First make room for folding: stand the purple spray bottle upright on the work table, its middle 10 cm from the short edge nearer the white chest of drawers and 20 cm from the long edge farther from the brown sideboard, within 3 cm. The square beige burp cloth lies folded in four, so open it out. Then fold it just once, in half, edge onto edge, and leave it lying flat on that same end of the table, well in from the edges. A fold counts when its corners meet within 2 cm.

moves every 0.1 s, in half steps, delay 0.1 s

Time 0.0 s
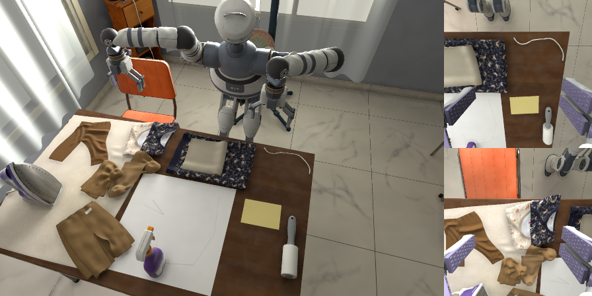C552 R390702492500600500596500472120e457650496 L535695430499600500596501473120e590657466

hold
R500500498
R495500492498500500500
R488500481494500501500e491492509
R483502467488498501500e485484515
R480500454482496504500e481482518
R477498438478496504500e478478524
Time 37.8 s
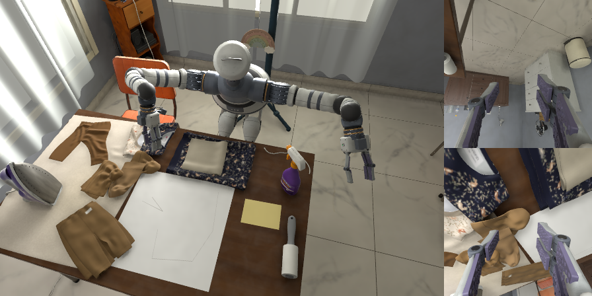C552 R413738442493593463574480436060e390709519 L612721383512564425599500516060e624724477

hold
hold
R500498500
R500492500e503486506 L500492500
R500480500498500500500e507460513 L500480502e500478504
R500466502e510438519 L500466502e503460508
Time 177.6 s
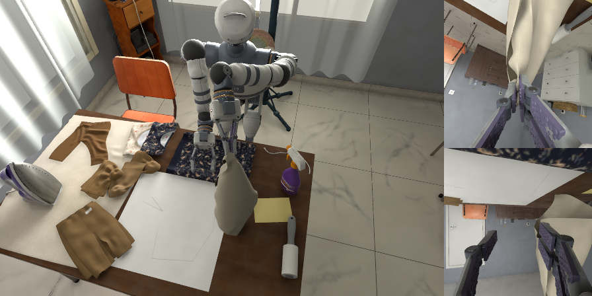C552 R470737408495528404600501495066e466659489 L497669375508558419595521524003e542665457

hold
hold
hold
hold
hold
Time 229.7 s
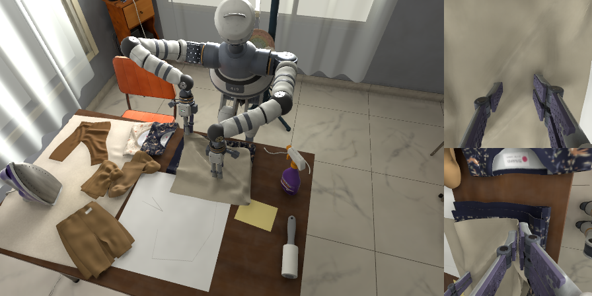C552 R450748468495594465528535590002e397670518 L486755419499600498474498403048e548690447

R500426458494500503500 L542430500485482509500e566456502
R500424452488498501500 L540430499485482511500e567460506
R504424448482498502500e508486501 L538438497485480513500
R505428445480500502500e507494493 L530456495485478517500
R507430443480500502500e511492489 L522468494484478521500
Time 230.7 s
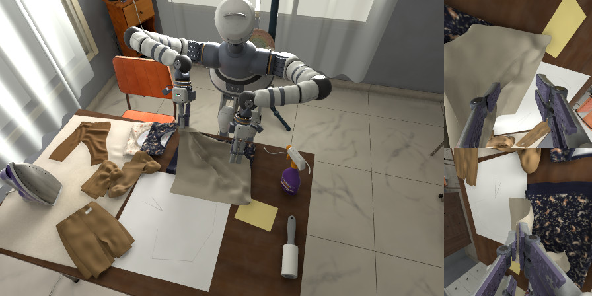C552 R452709441493582443526556578002e404660517 L502729417477590463517467407055e582677452

R505430441480500502500e519492482 L517478492484478523500
R507432441480500502500 L516482495484478523500
R507432441478500502500 L513484493484480525500
R507432441478500502500 L511484493486482525500
R507432439480498500500 L511486493488482527500
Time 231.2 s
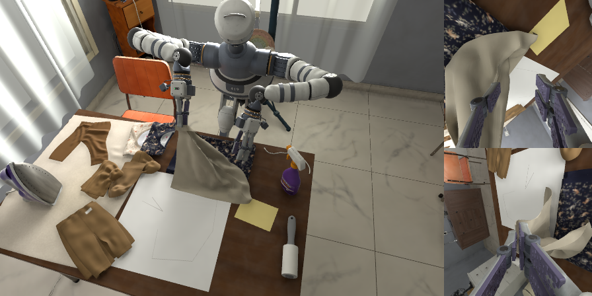C552 R454690425492571430525569568002e410658512 L507723415467576445543460419055e593679456

R507432439482498500500 L509488491490484529500
R507432439480500500500e528494476 L507490491493488533500
R507432439480500502500e530496475 L507492491495490535500
R507434439480500502500e534494477 L505492492497492534500
R507432439480500502500e536498477 L503494492495492535500
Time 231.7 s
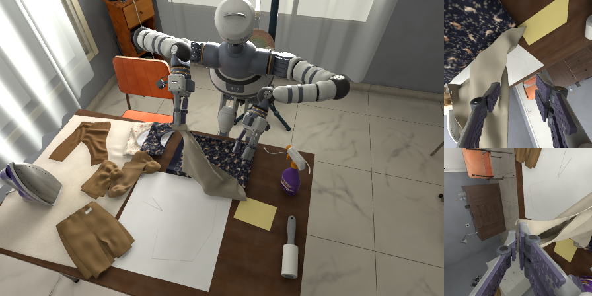C552 R456672409493560420524579557002e418655506 L509720413456560434564469429055e601684459

R507432441480500502500 L501494490495490535500
R505440445480500500500 L501498490495490535500
R506448453482500500500 L501498490495490535500
R503456462486500501500 L501496492495490535500
R504468472490500501500 L501496492495492533500
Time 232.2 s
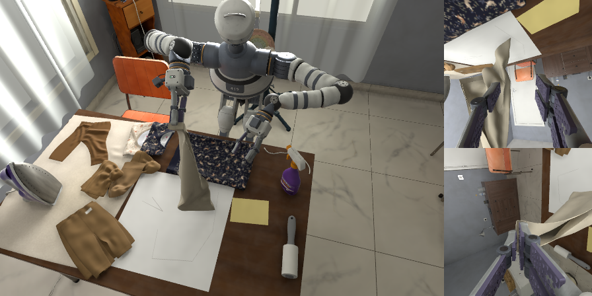C552 R457655394493547412524586544002e430654499 L510719411446541427577489437055e608693462

R501482484492500501500 L500498496496494520500
L500500498499498508500
L500500500
hold
hold
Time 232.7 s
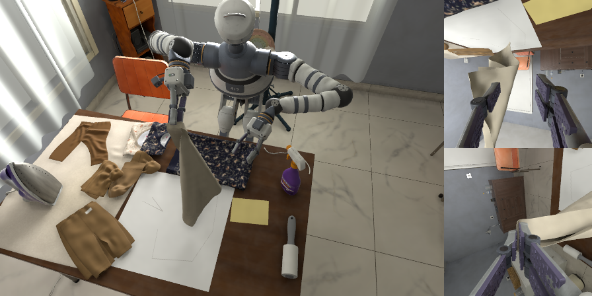C552 R458650391493542410524589540002e433654497 L510718409443531423580500441055e609698463

hold
R500500500
hold
hold
hold
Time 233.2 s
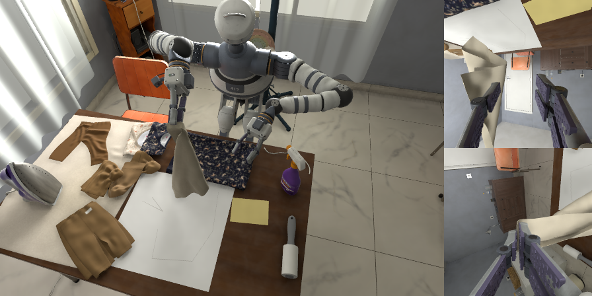C552 R458650391493542410524589540002e433654497 L510718409443531423580500441055e609698463

hold
hold
hold
hold
hold
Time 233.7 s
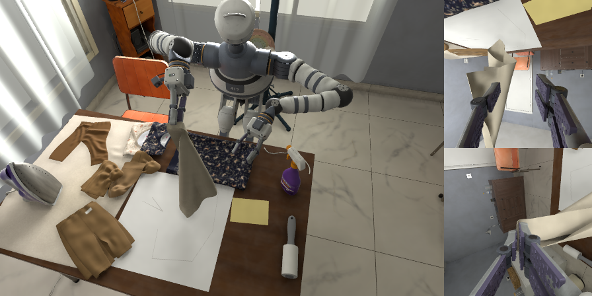C552 R458650391493542410524589540002e433654497 L510718409443531423580500441055e609698463

hold
hold
hold
hold
hold
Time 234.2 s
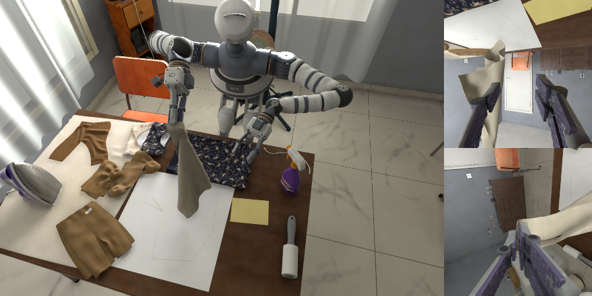C552 R458650391493542410524589540002e433654497 L510718409443531423580500441055e609698463

hold
hold
hold
hold
hold
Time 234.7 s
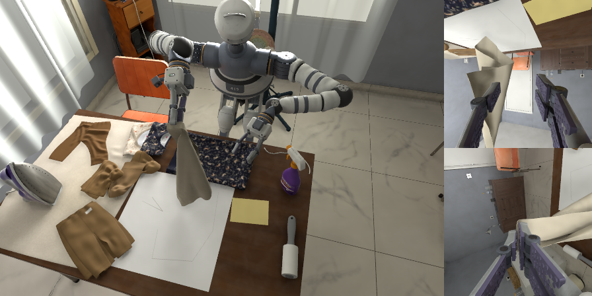C552 R458650391493542410524589540002e433654497 L510718409443531423580500441055e609698463

hold
hold
hold
hold
hold
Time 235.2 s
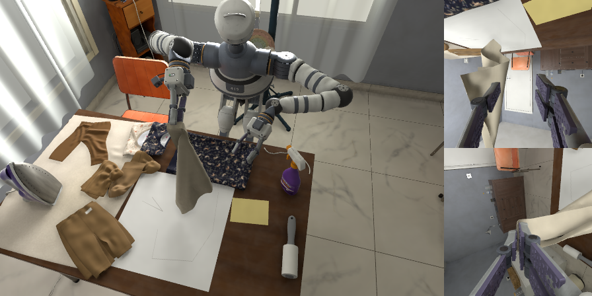C552 R458650391493542410524589540002e433654497 L510718409443531423580500441055e609698463

hold
hold
hold
hold
hold
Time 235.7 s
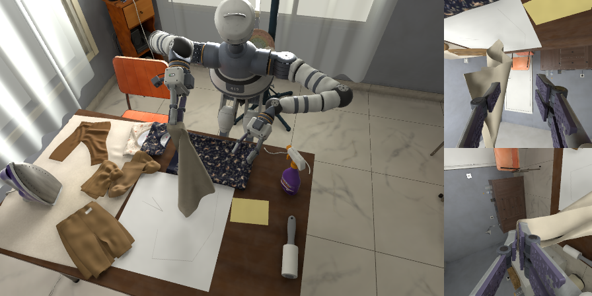C552 R458650391493542410524589540002e433654497 L510718409443531423580500441055e609698463

hold
hold
hold
hold
hold
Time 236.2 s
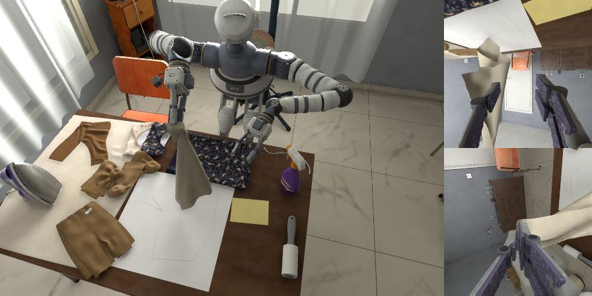C552 R458650391493542410524589540002e433654497 L510718409443531423580500441055e609698463

hold
hold
hold
hold
hold
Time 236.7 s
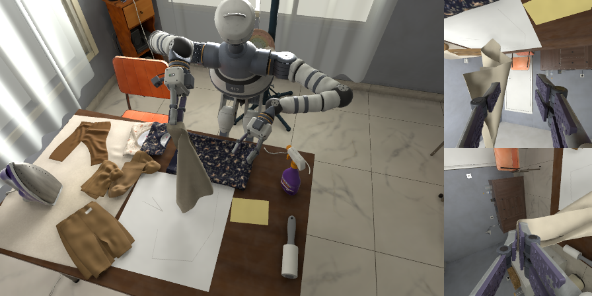C552 R458650391493542410524589540002e433654497 L510718409443531423580500441055e609698463

hold
hold
hold
hold
hold
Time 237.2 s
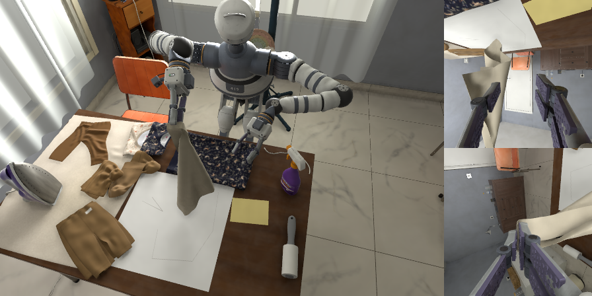C552 R458650391493542410524589540002e433654497 L510718409443531423580500441055e609698463

hold
hold
hold
hold
hold
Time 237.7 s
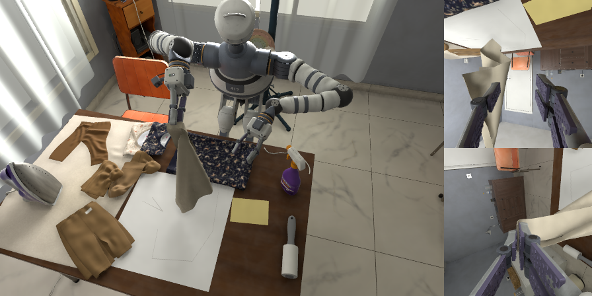C552 R458650391493542410524589540002e433654497 L510718409443531423580500441055e609698463

hold
hold
hold
hold
hold
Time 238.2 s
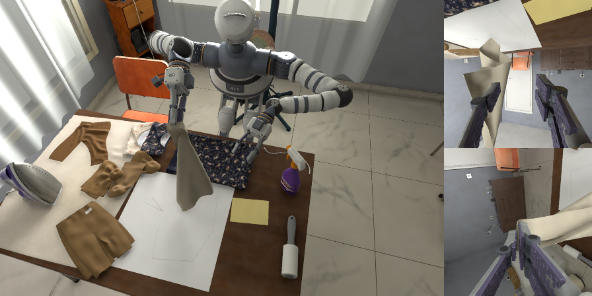C552 R458650391493542410524589540002e433654497 L510718409443531423580500441055e609698463

hold
hold
hold
hold
hold
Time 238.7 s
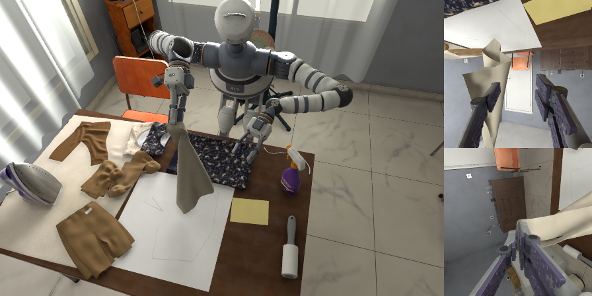C552 R458650391493542410524589540002e433654497 L510718409443531423580500441055e609698463

hold
hold
hold
hold
hold
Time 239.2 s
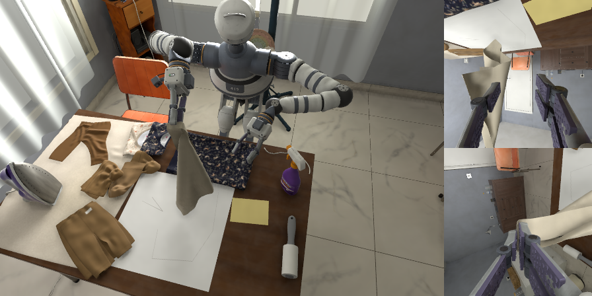C552 R458650391493542410524589540002e433654497 L510718409443531423580500441055e609698463

hold
hold
hold
hold
hold
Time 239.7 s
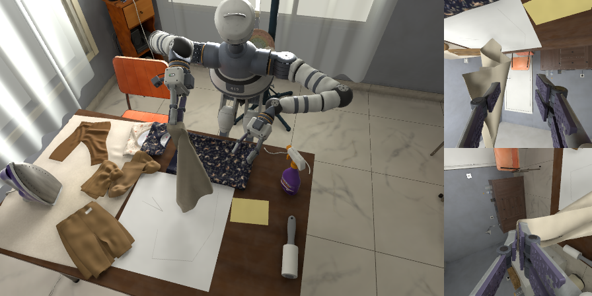C552 R458650391493542410524589540002e433654497 L510718409443531423580500441055e609698463

hold
hold
L474498506502492504490
L449494512505482510500
L433494516507478513500
L431492518507476513500
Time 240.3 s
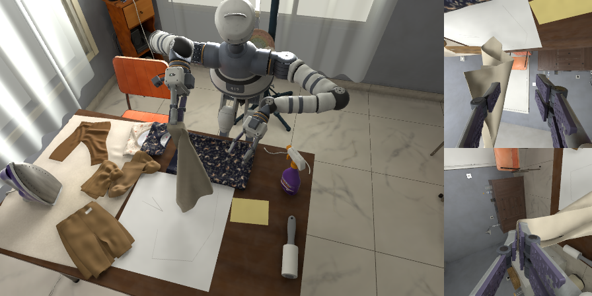C552 R458650391493542410524589540002e433654497 L505718411447530421584504446055e602698457

L431492520507476513500
L429492520507476513500
L429494520507478513500
L429492520507478513500e384484486
L429494520507476513500e381464498
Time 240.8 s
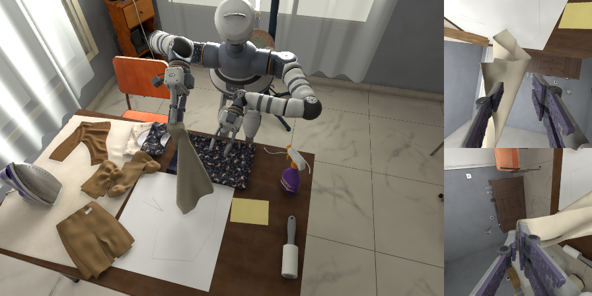C552 R458650391493542410524589540002e433654497 L486716415462531413592518466045e572698446

L431494516507478513500e388458510
L437502495505484510500e419462513
L447512472503492506500e441464515
L462516457e469472511
L476516454e487480507
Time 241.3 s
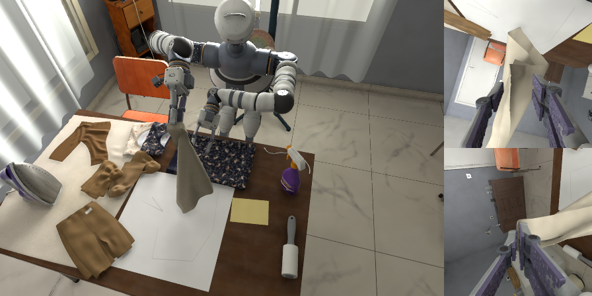C552 R458651390493542410524589540002e433654497 L468716415474532409594529484045e547688448

L487514461e496484504
L493508470e498482504
L499508484e502488502
hold
L502500498
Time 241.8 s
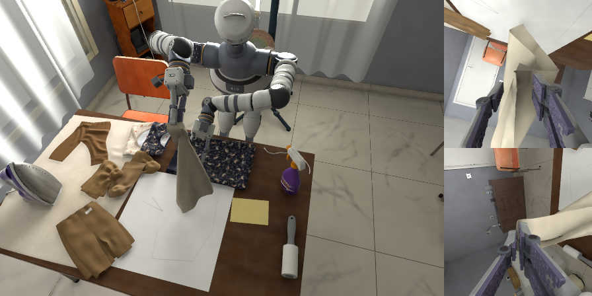C552 R458651390493542410524589540002e433654497 L464719406474532409594529483045e544684449

hold
hold
hold
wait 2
L494502501500500500460
L492502501500500500460
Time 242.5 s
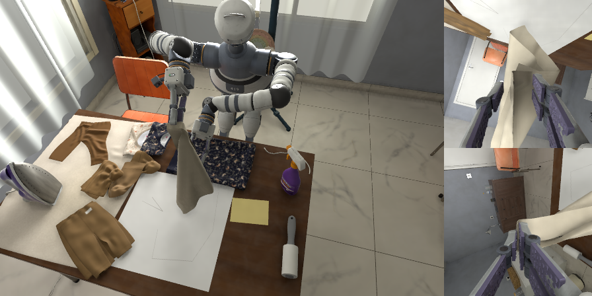C552 R458650391493542410524589540002e433654497 L464719406474532409594529483045e544684449

L494502501500500500460
hold
L500500500500500500460
L500500502500500500472
hold
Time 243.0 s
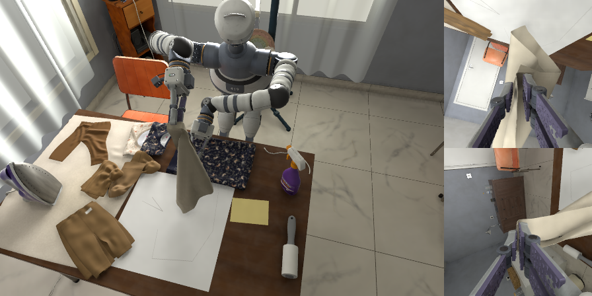C552 R458650391493542410524589540002e433654497 L463720406474532409594529483003e543684450

L500500500
hold
hold
hold
hold
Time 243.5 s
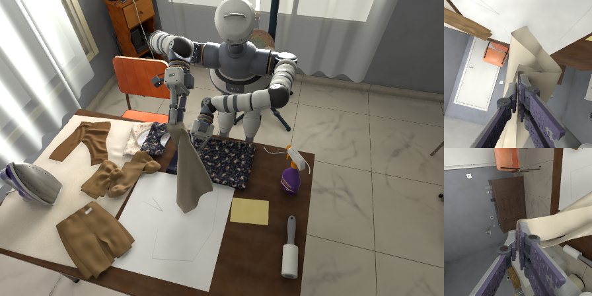C552 R458650391493542410524589540002e433654497 L463720406474532409594529483002e543684450

hold
hold
hold
hold
hold
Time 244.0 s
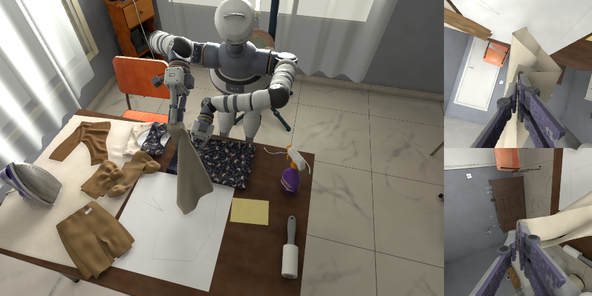C552 R458650391493542410524589540002e433654497 L463720406474532409594529483002e543684450

hold
hold
hold
hold
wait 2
R500502500 L504500500500500496500
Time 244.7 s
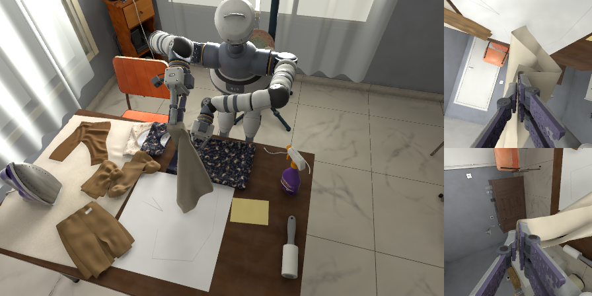C552 R458650391493542410524589540002e433654497 L463720406474532409594529483002e543684450

R498506504 L522498494499506486500
R495510508502500500500 L539494489498512474500
R495512510 L549492486497514468500
R495514510504500500500 L551494486497514466500
R491514511504500500500 L551496484497514466500
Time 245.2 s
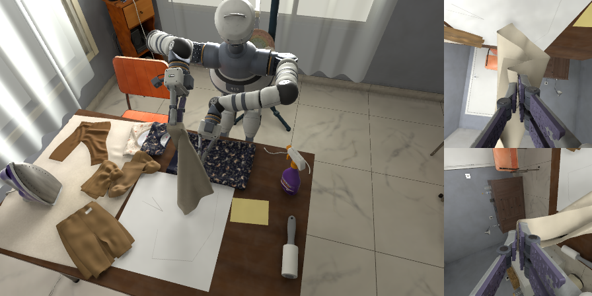C552 R457653392493543410524588540002e431654498 L472719404472535411596510474002e550679449

R493514511 L551494484497514466500
R495516510504500500500 L549492486497514466500
R493514511 L549490486497514466500
R495514510504500500500 L547488486497512466500
R495514510 L547484486497514466500
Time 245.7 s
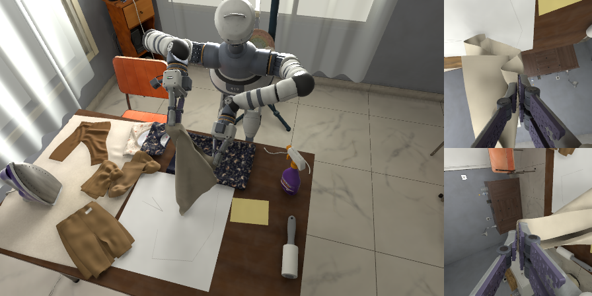C552 R455657395493546411524587543002e427654500 L485717400472541413590480461002e564672451

R495514512504500500500 L545482486497514468500e541478515
R495516512e484508503 L545478486497514466500e539476515
R495516510504500500500 L543474486497514466500
R495516510504500500500 L541474486497514466500
R495514512504500502500 L539468487497514466500
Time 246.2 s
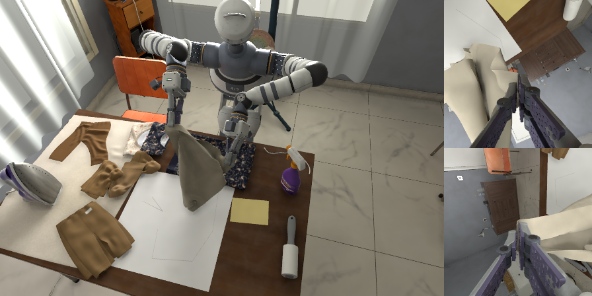C552 R454661398493548413524586546002e423655502 L497711397474547416573453451002e575665456

R495516514504500502500 L539466489497512466500
R495516512504500500500 L537464489497512468500
R495514512504500500500 L535464489497514468500e525488516
R495514512506500499500 L533460489497514466500e525498510
R497516512 L531460489495514466500e521502506
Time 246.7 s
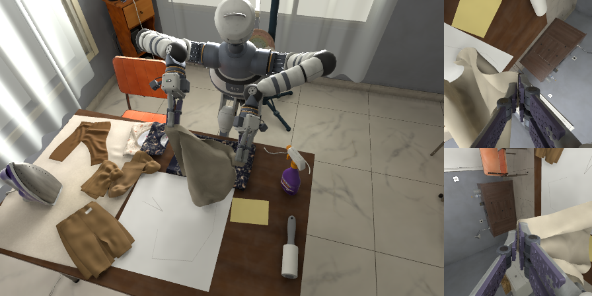C552 R452665402493551414524584548002e420655504 L507701394478552418548433444002e582658462

R497516512504500500500 L529458489495514466500e518504504
R497512512504502502500 L529454489495514466500e514502505
R497514512504502502500 L525452490497514466500e508500503
R497514512504500502500 L523450490497514466500e504500502
R497512512504500500500 L521448492495514466500e500498502
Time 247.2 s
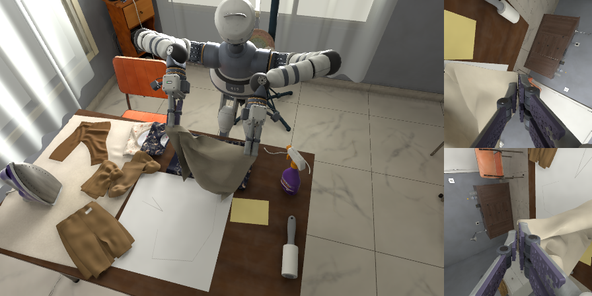C552 R451669405492554416523583551002e418656506 L515689391483556419517421442002e587659463

R497514512504500500500 L519448492495514466500e498500500
R497512512504500500500 L519446492495514466500e494498499
R499512512504500500500 L517448492497514468500e492490505
R499512510504500502500 L515454493496512472500e491486507
R499510508 L512464495496510478500e492494503
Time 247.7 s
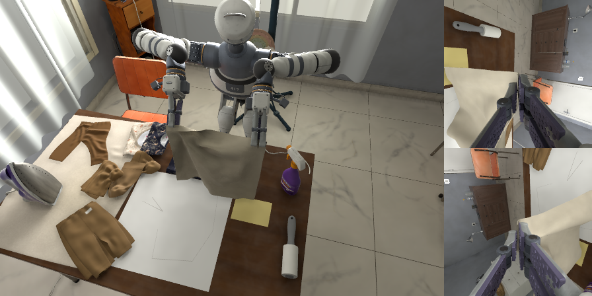C552 R451672408492557418523581554002e415656507 L520675389489558419485419444002e586658464

R498502504502500500500 L506480497497506488500e496498498
Le498500498
hold
L500502500
hold
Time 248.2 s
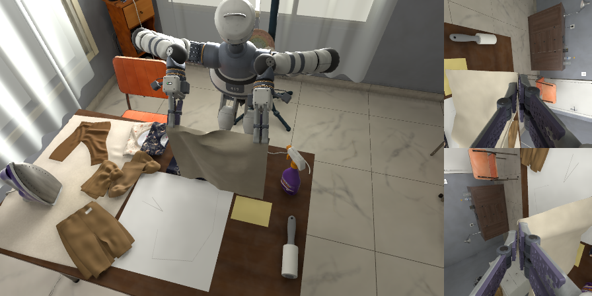C552 R451673409492558419523581555002e415656508 L521672389491557418477419446002e585657464

hold
L500500500500500498500
hold
hold
hold
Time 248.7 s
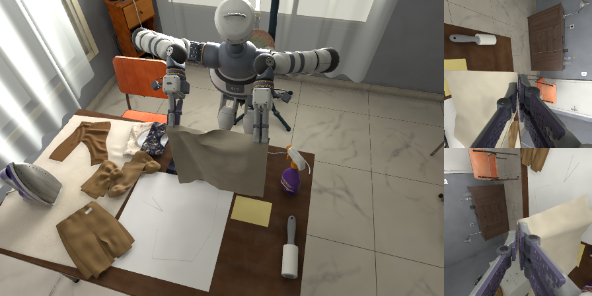C552 R451673409492557419523581555002e415656508 L521671389491557418476419446002e585657464

hold
hold
hold
hold
hold
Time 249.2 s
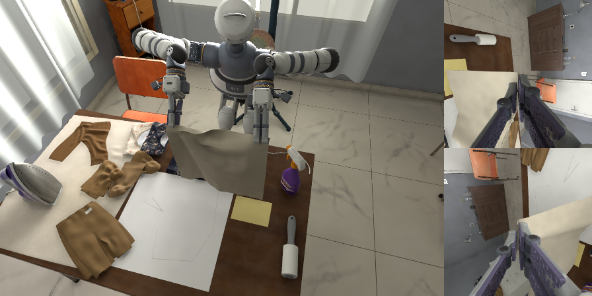C552 R451673409492557419523581555002e415656508 L521671389491557418476419446002e585657464

hold
hold
hold
hold
hold
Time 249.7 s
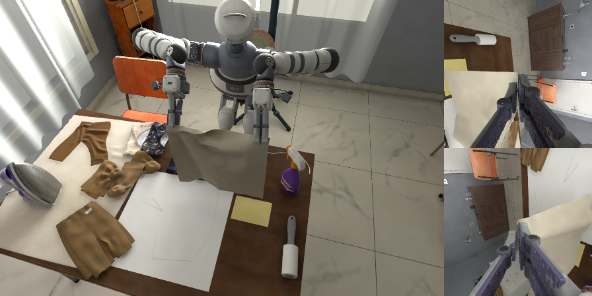C552 R451673409492557419523581555002e415656508 L521671389491557418476419446002e585657464

hold
hold
hold
hold
hold
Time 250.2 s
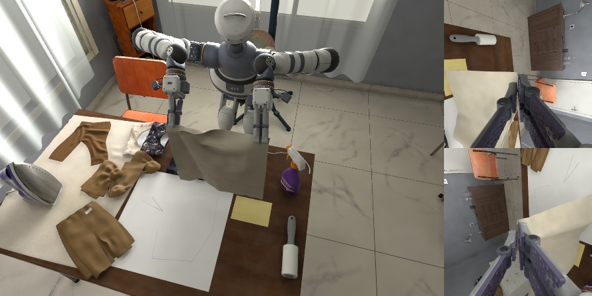C552 R451673409492557419523581555002e415656508 L521671389491557418476419446002e585657464

hold
hold
hold
hold
hold
hold
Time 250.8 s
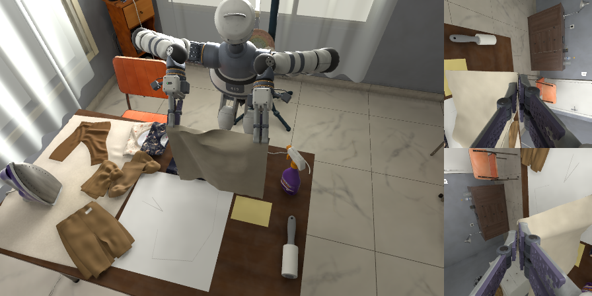C552 R451673409492557419523581555002e415656508 L521671389491557418476419446002e585657464

hold
hold
hold
R490514497500502500500 L497514494
R479526494 L495528488500498500500
R483534487 L494536482
